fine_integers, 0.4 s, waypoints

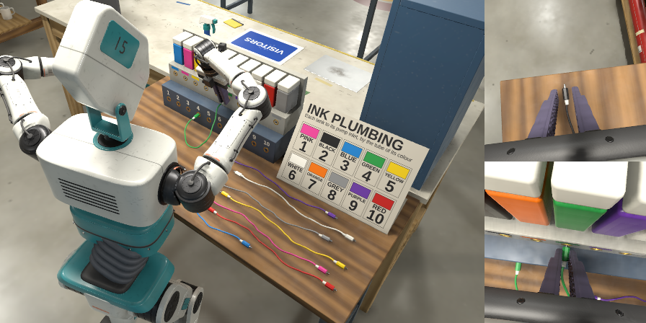R 609 -90 160, 35 -11 -93, -29 -96 1, 13. L 477 395 59, 10 36 -93, 96 -27 -1, 26. Base. Camera -601 -587 1071, 69 24 -69, 35 -94 3
60944,-8967,16029,29977,-4413,5631,1253,47678,39541,5925,-22936,-17284,-4434,2583,0,0,0

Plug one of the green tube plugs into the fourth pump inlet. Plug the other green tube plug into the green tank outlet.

62148,-9463,16034,29912,-4459,5865,0,47770,39514,5875,-22932,-17274,-4420,2583,15,-5,-5
